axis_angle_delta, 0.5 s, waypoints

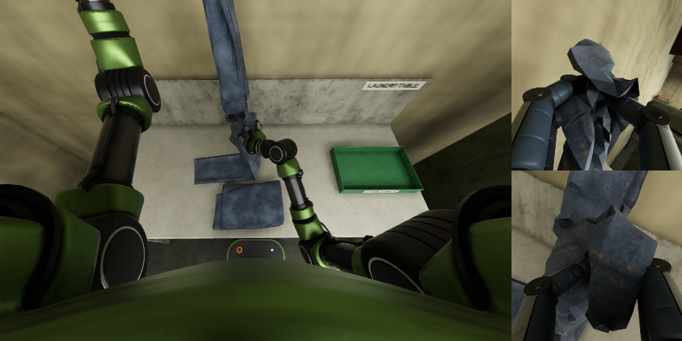R 589 36 432, 93 28 -24, 36 -84 40, 0, tips 0 -6 141, 12 11 145, -12 11 145. L 723 139 1069, 64 -71 28, -77 -59 25, 0, tips 0 8 142, 12 -10 145, -12 -8 144. Base. Head 0 63. Camera 100 1 984, 45 0 -89, 0 -100 0

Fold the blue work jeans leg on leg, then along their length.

right position: 0.8 -1.6 3.9; rotation: -0.85 -0.52 -0.07 12.7; gripper: 0.0; thumb: 0.0 1.5 -0.7; index: 0.0 -1.6 -0.7; middle: 0.0 -1.5 -0.7
left position: 0.6 6.9 -11.9; rotation: 0.18 0.89 0.43 12.8; thumb: 0.0 -1.6 -0.9; index: 0.0 1.4 -0.7; middle: 0.0 1.3 -0.6
base: 0.0 0.0 0.0
